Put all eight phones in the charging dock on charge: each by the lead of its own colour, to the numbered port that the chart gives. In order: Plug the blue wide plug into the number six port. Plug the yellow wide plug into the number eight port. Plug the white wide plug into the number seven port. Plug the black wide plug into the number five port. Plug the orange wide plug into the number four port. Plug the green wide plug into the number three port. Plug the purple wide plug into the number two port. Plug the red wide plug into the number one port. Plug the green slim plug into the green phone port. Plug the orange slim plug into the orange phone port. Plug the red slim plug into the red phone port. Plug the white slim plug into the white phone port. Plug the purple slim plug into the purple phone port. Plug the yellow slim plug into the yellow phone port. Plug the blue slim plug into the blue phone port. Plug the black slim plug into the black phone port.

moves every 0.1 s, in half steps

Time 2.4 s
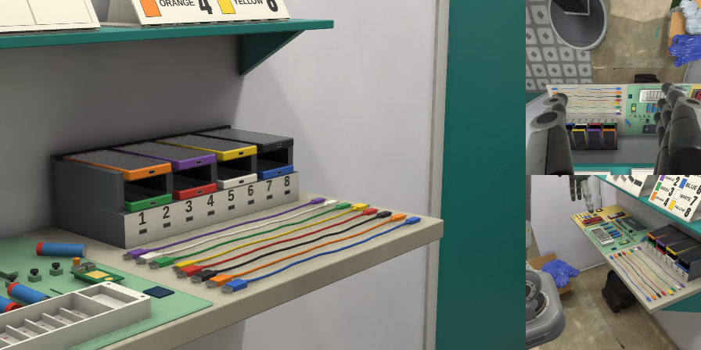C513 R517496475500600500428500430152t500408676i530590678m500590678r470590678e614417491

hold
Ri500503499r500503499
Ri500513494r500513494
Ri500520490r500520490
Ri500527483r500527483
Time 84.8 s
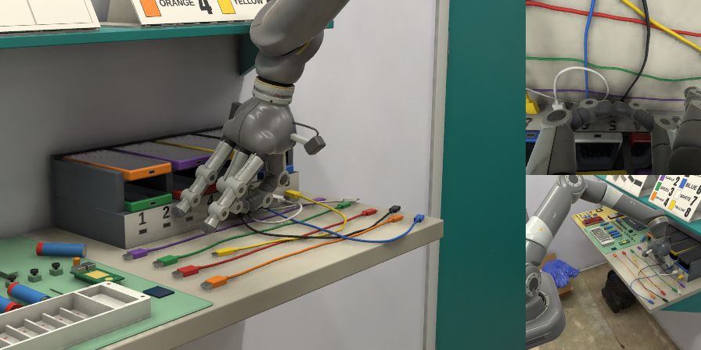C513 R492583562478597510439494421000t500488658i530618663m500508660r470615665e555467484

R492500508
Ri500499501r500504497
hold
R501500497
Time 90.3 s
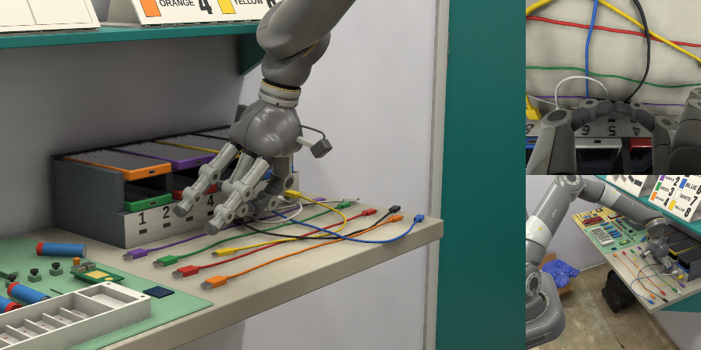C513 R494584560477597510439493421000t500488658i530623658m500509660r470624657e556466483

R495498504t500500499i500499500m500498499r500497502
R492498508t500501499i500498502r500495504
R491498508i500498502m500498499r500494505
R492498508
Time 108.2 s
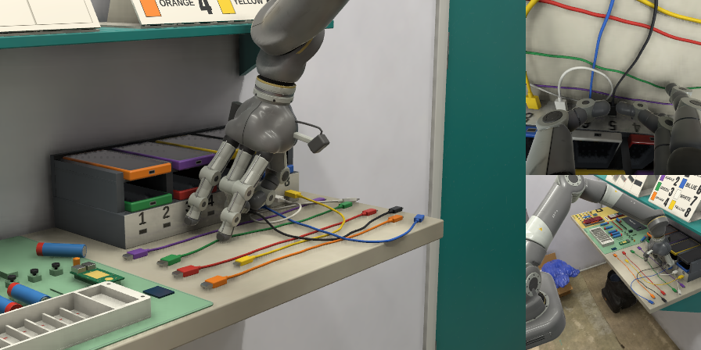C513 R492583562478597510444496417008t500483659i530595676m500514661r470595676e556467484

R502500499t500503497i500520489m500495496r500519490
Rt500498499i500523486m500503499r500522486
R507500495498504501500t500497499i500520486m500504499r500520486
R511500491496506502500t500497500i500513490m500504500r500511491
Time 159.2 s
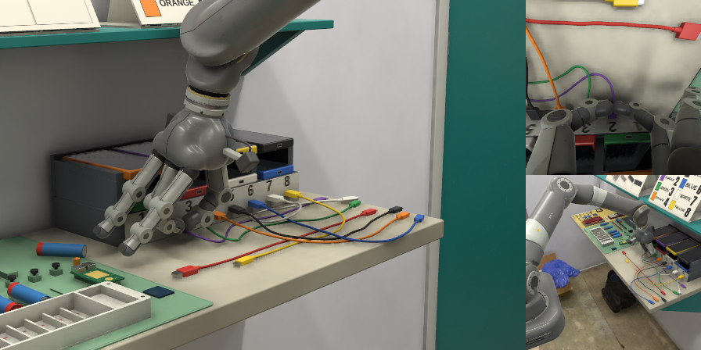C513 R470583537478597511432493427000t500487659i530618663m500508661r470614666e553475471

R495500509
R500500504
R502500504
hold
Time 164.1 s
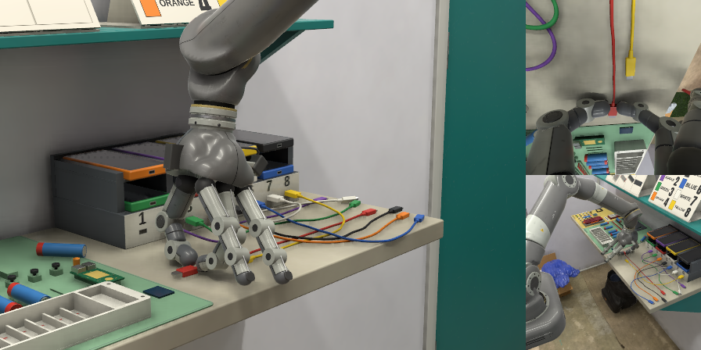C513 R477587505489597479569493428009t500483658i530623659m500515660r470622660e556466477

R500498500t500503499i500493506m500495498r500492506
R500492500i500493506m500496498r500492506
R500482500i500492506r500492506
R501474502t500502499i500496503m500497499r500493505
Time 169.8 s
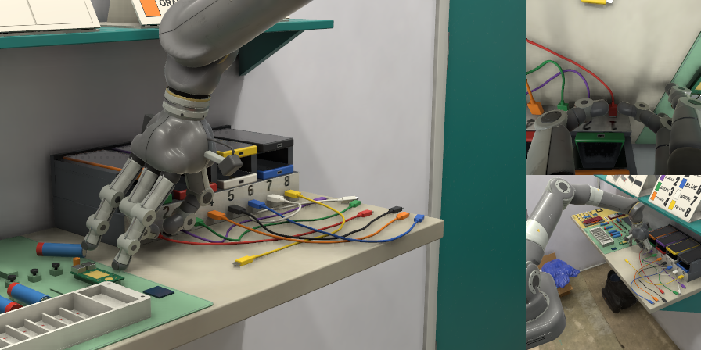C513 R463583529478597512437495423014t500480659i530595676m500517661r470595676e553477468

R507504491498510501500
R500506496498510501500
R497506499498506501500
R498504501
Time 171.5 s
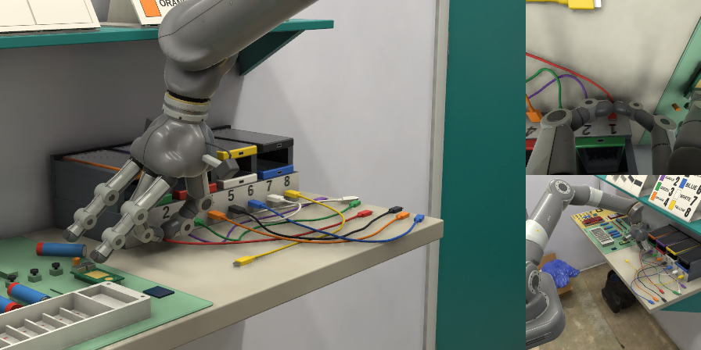C513 R463583528478597511433493426000t500487659i530623658m500508661r470624658e552478468

R487498514i500494505r500494505
R488500514i500495504r500495504
R488498514
R488500514
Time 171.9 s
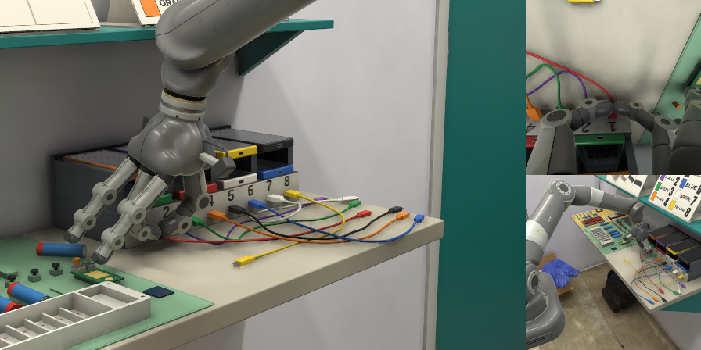C513 R462583529478597511433493426000t500487658i530617663m500509661r470617663e552479469

R488500514
R491500510
R498500505
R501500502
hold
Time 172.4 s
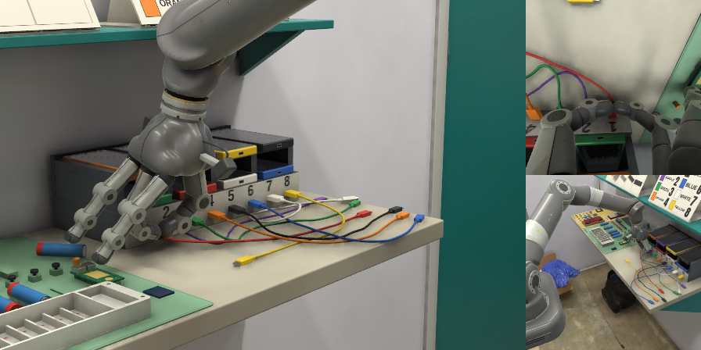C513 R462583529477597512433493426000t500488658i530617663m500509661r470617663e552478468

hold
R502500504i500499501r500499501
R503500501t500501499i500501499m500498498r500501499
R504498498t500497499i500505496m500503499r500505496
R509494496t500495499i500508493m500506499r500508494
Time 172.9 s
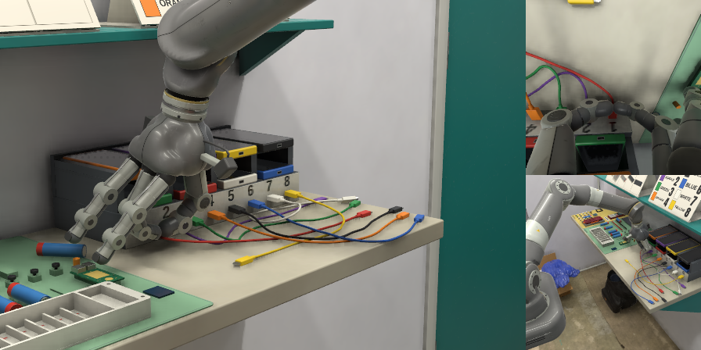C513 R463583528477597512433493426000t500487658i530618662m500510661r470618662e552477468

R520476485t500495500m500506500r500507494
R532458478500498500500m500504500
R555450485498484496500i500502499
R576452504498466490500
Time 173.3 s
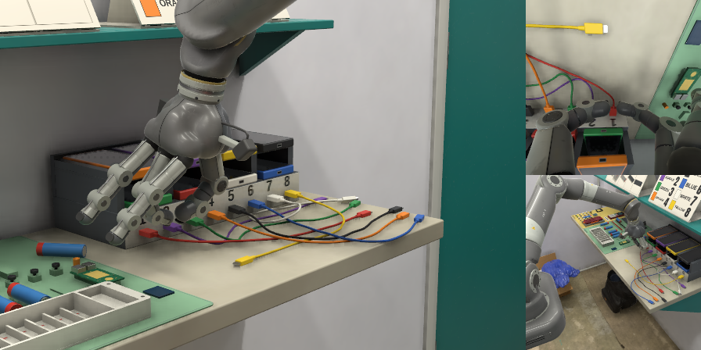C513 R470575525477597510437493423009t500483658i530625657m500515660r470624657e557468463

R589468534496446485500
R595486559495432478500
R601498572494426476500
R604500575495424478500
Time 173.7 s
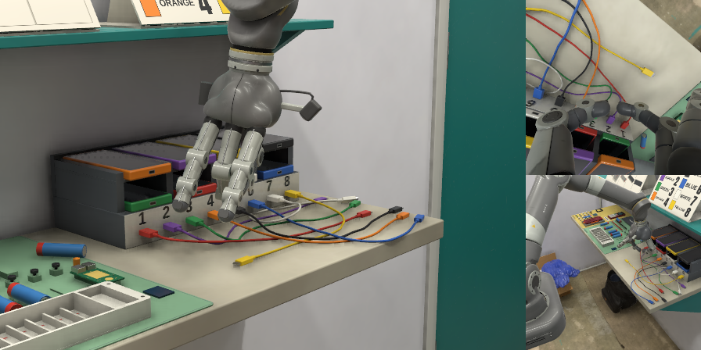C513 R491571536489599499480497402009t500483658i530625657m500515660r470625656e562457475

R603502573498424479500
R606506574501426478500
R605510572504428479500
R604514571505432481500
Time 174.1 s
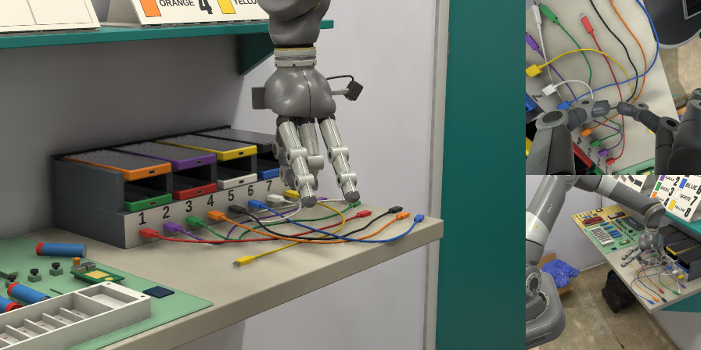C513 R512572550503600497530496405009t500483658i530625657m500515660r470625656e563454485

R602516570507434482500
R601518568510436483500
R597518565511440485500
R591516559510444487500
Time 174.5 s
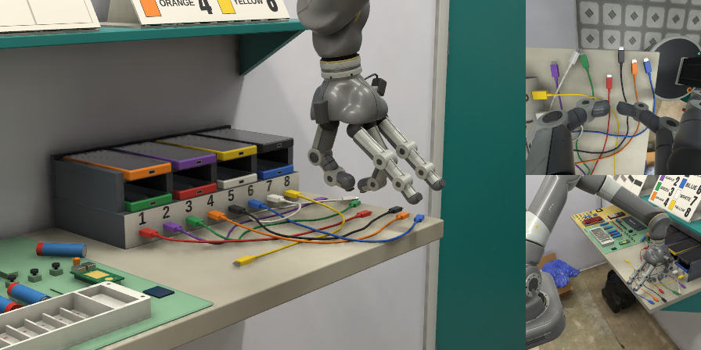C513 R534575565515599507572494431009t500483658i530625657m500515660r470625656e564453488

R570514546509458490500e509488511
R546510532508472492500e506492508
R525504518505484496500e501500502
R509502507e499502498
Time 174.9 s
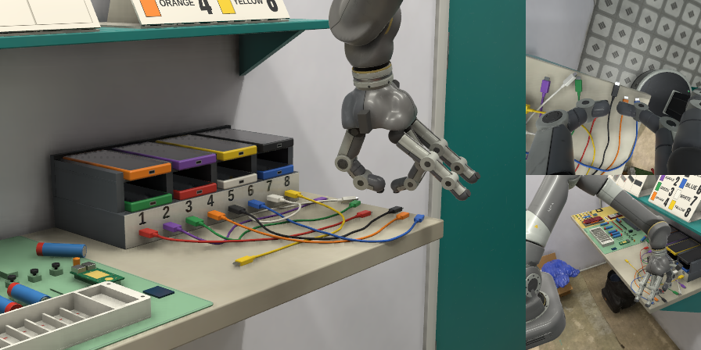C513 R548578574518597517589492455009t500483658i530625657m500515660r470625656e566451490

R501500502
hold
hold
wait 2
R483502512
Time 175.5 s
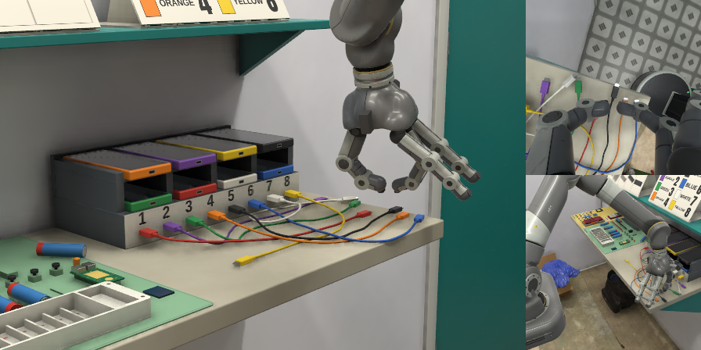C513 R548578574518597518589492455009t500483658i530625657m500515660r470625656e566451490

R465506524499498498500
R450510535
R443510540502498499500
R457516532
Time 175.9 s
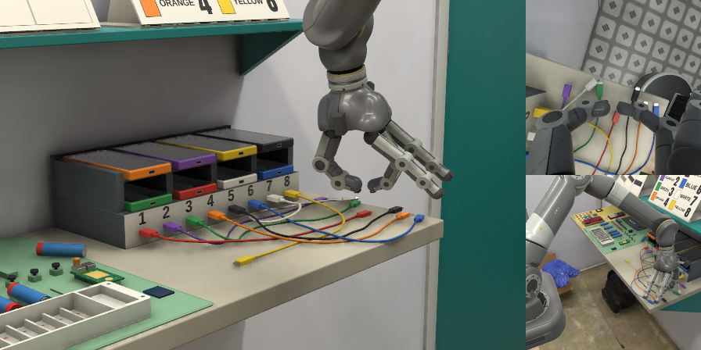C513 R538580581519596518589490456009t500483658i530625657m500515660r470625656e561459495

R475526517
R490528507
R496526502
R500518500
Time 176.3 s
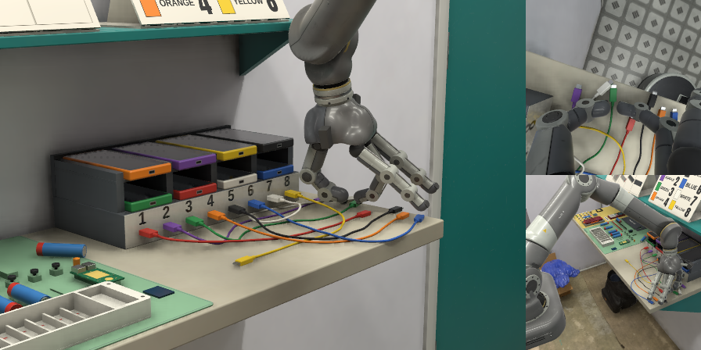C513 R534586584519596518589491456009t500483658i530625657m500515660r470625656e558464497

R503510501
R503504501
hold
hold
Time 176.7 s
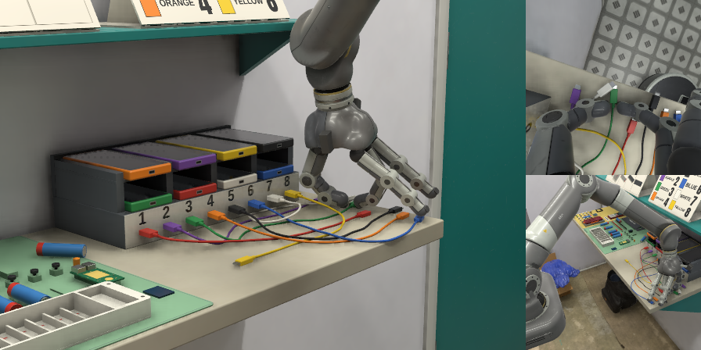C513 R534587584518597518589491456009t500483658i530625657m500515660r470625656e558465498

Rt500505500m500495500
R502502504
Rt500505500m500495500
R503502501t500500499m500498499r500500501
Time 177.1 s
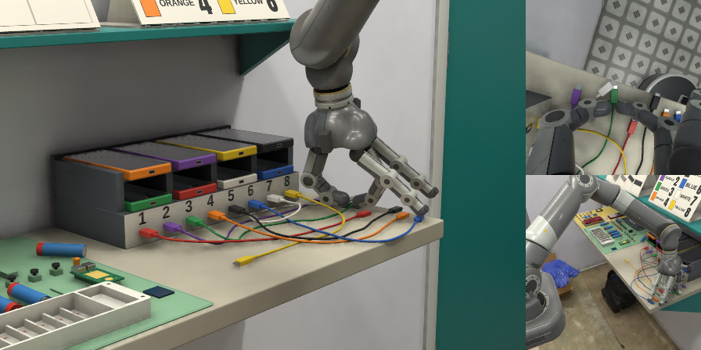C513 R534587584518597518589491456004t500486658i530625657m500513661r470625656e558465498

Rt500502498i500497502m500494497r500496503
Ri500494505r500493506
Ri500493506r500493506
Ri500492506r500492506
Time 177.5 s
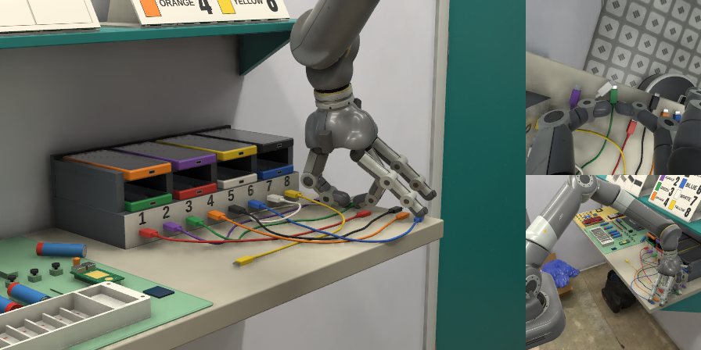C513 R535587584519597518589491456005t500485658i530619662m500513661r470621660e558465498

Rt500503499i500492506
Ri500494504r500492506
Ri500494504r500492506
R498502501t500504498m500493497
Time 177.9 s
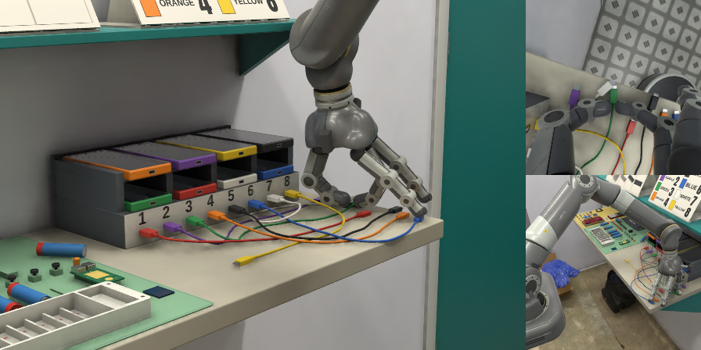C513 R535587584519596518589490456004t500485658i530610668m500513661r470619661e558465498

R497500497t500507496i500496503m500488493
R495496493t500511494i500495503m500482489r500492506
R493490490t500512493i500494503m500481488
R492484486501500502500i500495503r500492505
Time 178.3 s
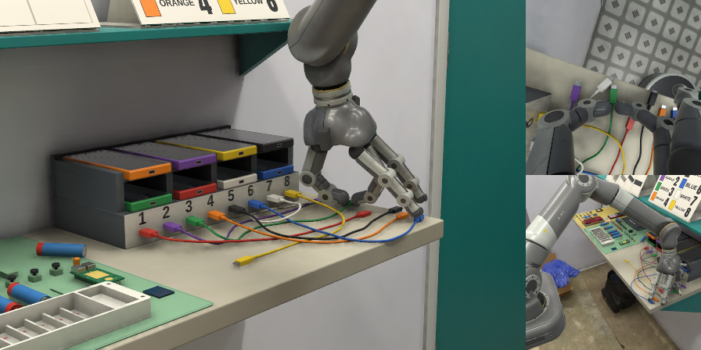C513 R534585582519597518589490456004t500485659i530604672m500512660r470613666e558464497

R490468487501496502500t500513492i500494503m500480488r500492505
R488454488501488502500i500494503r500492505
R472456471500468500500r500492505
R452468449502446499500i500496502r500492505
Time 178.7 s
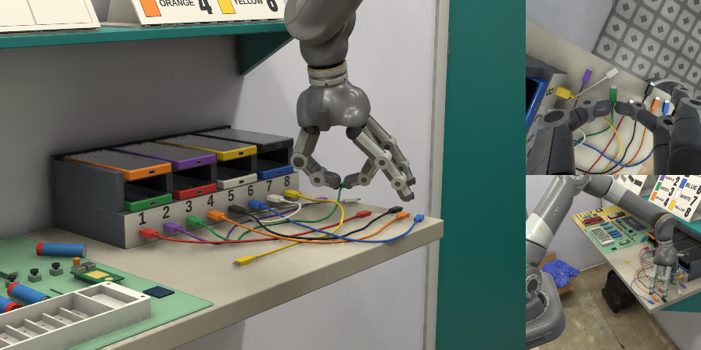C513 R529576577515597521596491474004t500485659i530598675m500512661r470604672e561458492

R436476436502434499500i500497501r500491504
R431480430502432499500i500497501r500492504
R425484426503438501500e511484450
R420488421503448501500
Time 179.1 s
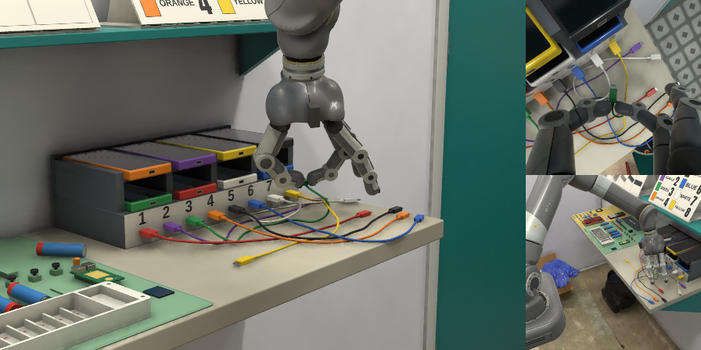C513 R513572561502596527597491522004t500485659i530594676m500512661r470595676e565452481

R417492418500458500500
R418496420500466500500e492514460
R416500421500472500500e486526452
R414502417501474502500
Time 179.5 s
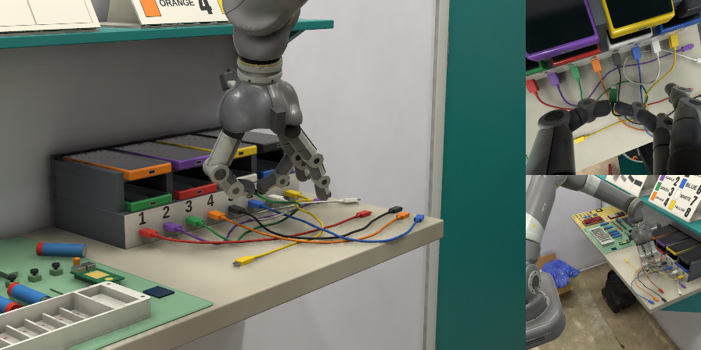C513 R493572542496596528588490547004t500485659i530594676m500512661r470594676e564455471

R416500421501474502500
R418500426499474503500
R417504444498478501500
R419506469500482500500
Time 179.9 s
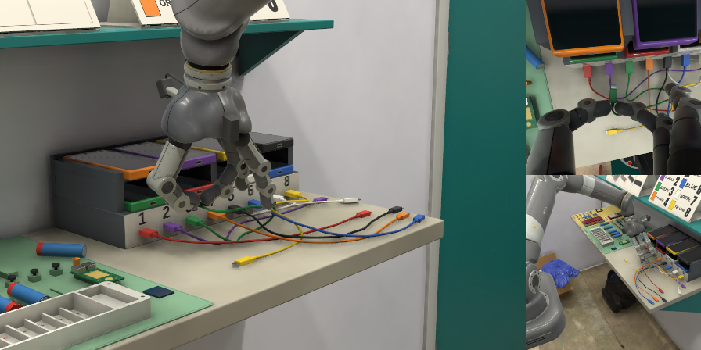C513 R477572529491596527579491561004t500485659i530594676m500512661r470594676e560461467

R440510497
R463508516499496503500
R484502513
R495500504
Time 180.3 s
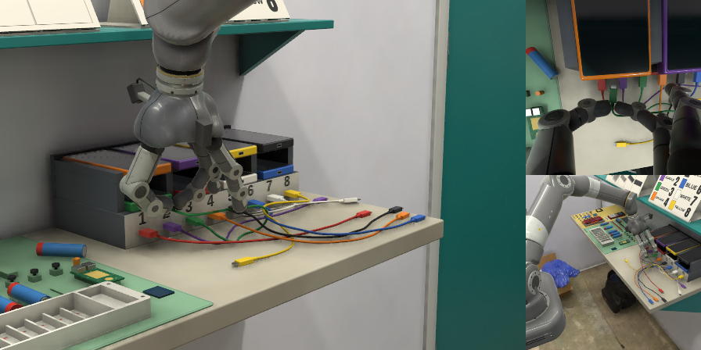C513 R468573530490596526576491565004t500485659i530594676m500512661r470594676e556468471

R499500498
R500500500
hold
hold
hold
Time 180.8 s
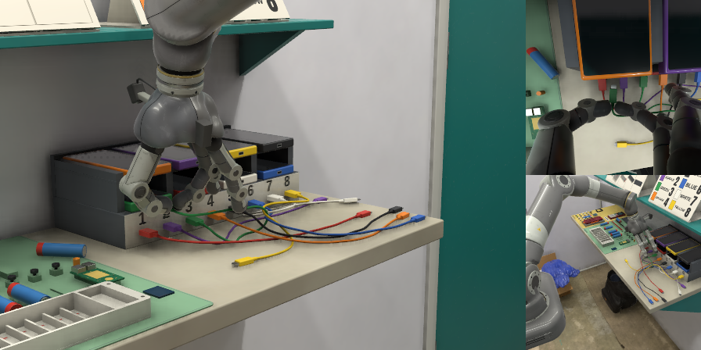C513 R467574529489596526576491565004t500485659i530594676m500512661r470594676e556468471

R496500506488502512500
R492498512478504520500
R494494516484502513500
R494498507493500505500
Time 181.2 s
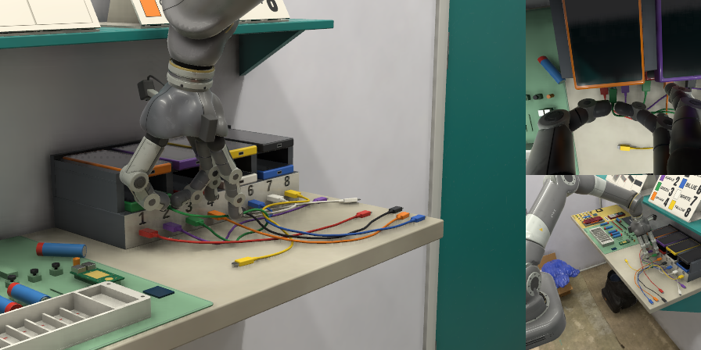C513 R466573531481597516577505564004t500485659i530594676m500512661r470594676e557464477

R492500501
R496498506
R497498508
R494500507
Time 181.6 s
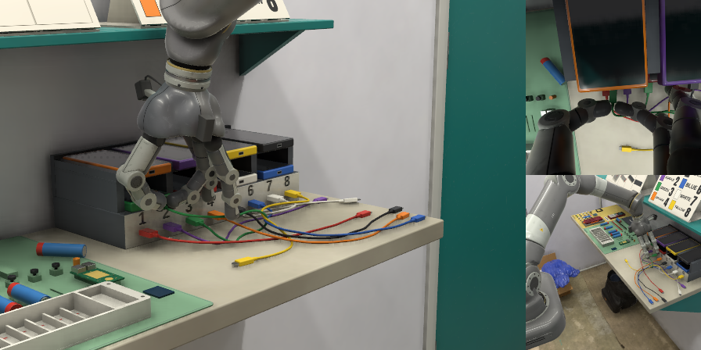C513 R465573531480597515577506564004t500485659i530594676m500512661r470594676e557464478

R492500508
R493498509
hold
hold
hold
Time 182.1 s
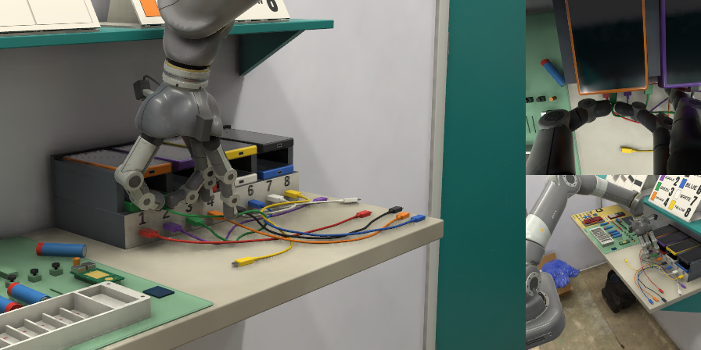C513 R464573532480597515577506564004t500485659i530594676m500512661r470594676e557465479

R494500507
R493500509
hold
hold
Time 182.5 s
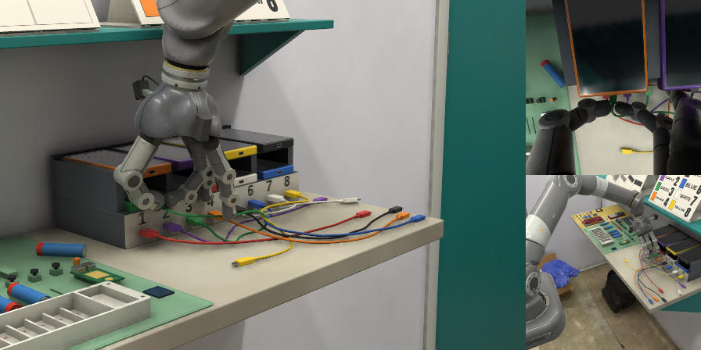C513 R464573532480597515577506563004t500485659i530594676m500512661r470594676e557465479

hold
R499500503
R502500499t500509494i500506497m500486491r500508496
Rt500501497i500519489m500497496r500517491
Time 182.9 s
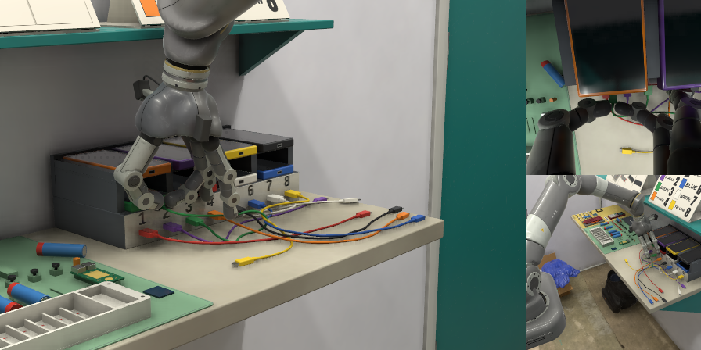C513 R464573532480597516577506563004t500485659i530595676m500512661r470596676e557465479

R504500498t500496500i500522487m500505499r500527483
R508500492503496497500t500495500i500522486m500506500r500523484
R514498487506494493500t500495500i500514489m500507501r500513490
R514504492507494491500t500497500m500503501
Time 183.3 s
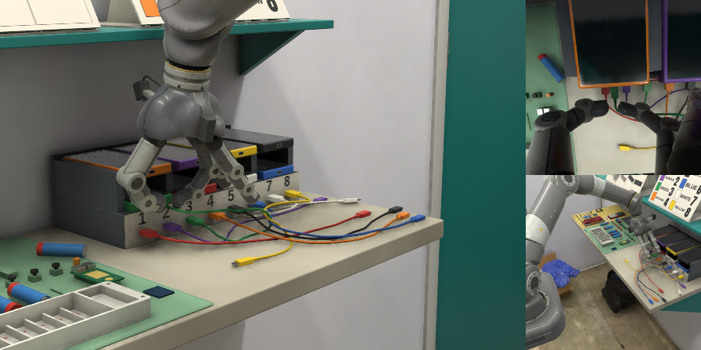C513 R466573531483597518575501566014t500480658i530622659m500518660r470624658e557464477

R510510502507494491500t500499500m500501500r500502498
Ri500502499r500501499
hold
R500500500502500499500
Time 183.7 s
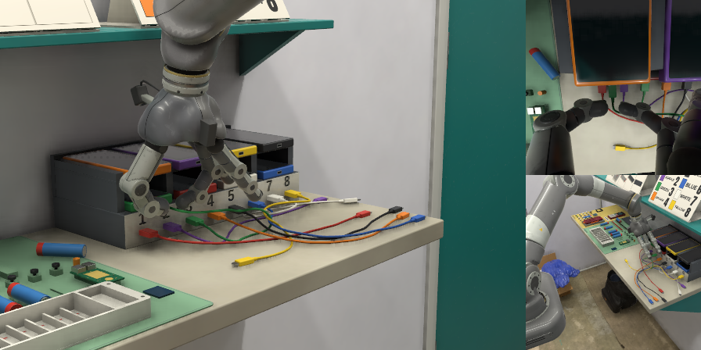C513 R467575531486597520574497567015t500480658i530625656m500518660r470625657e556466476

hold
hold
Rt500504500m500496500
Rt500505500m500495500
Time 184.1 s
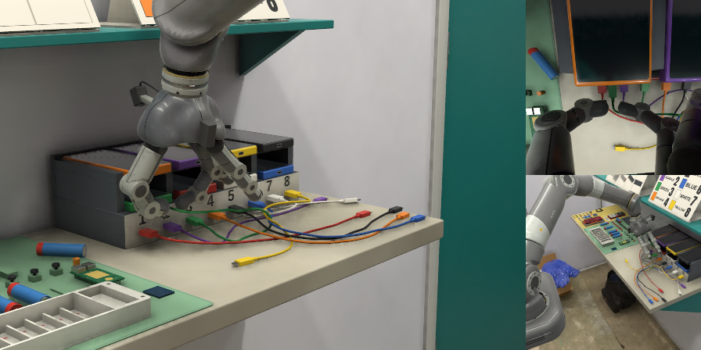C513 R467575531486597520574496568014t500480658i530625657m500518660r470625657e556467475

Rt500505500m500495500
Rt500504500m500495500
Rt500504500m500495500
Rt500504500m500495500
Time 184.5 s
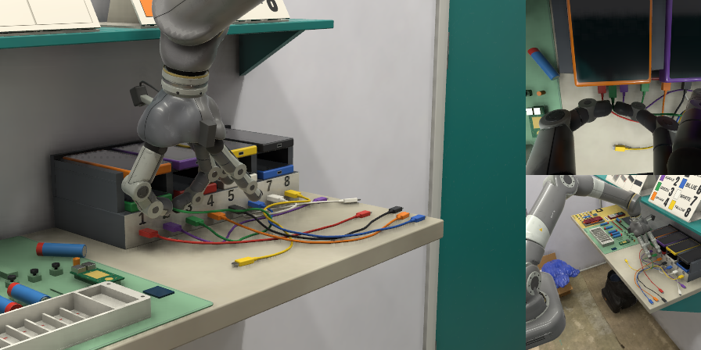C513 R467575531486597520574496567001t500486658i530625657m500511660r470625657e556466475

Rt500504500m500495500
Rt500505499m500494499
R500498500t500505499m500494499
R497496503t500501499m500498499
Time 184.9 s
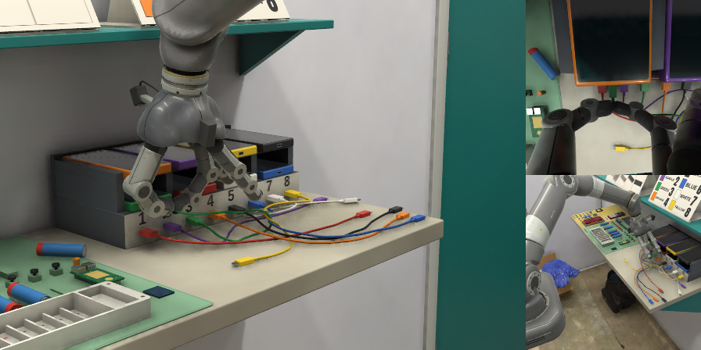C513 R467575531486597520574496567000t500488659i530625657m500509661r470625657e556466475

R494496507t500502498i500498501m500496498r500498502
R493496509i500497503r500496503
R490496511t500503498i500496503
R488498512i500494505m500496498r500497503
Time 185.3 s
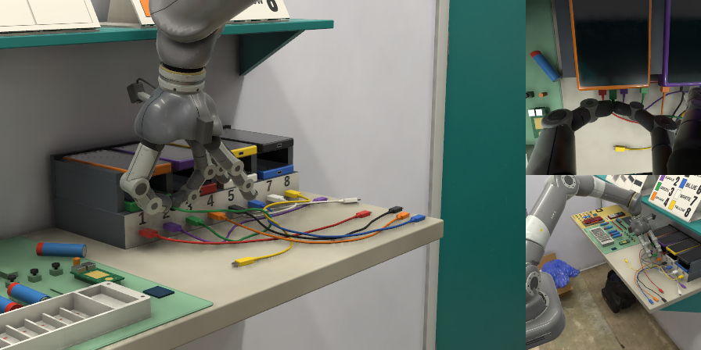C513 R466574532486597520574496568000t500488659i530621660m500509661r470621660e556467476

R488500512i500495504r500495504
R488500514i500496503
R489498515
R489498515
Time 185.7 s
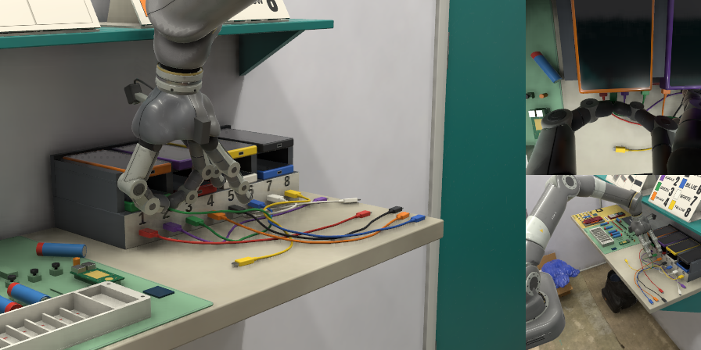C513 R465574532487597520573496568000t500488658i530616664m500509661r470616664e555468477

hold
R495498509
R502498504
R502498504
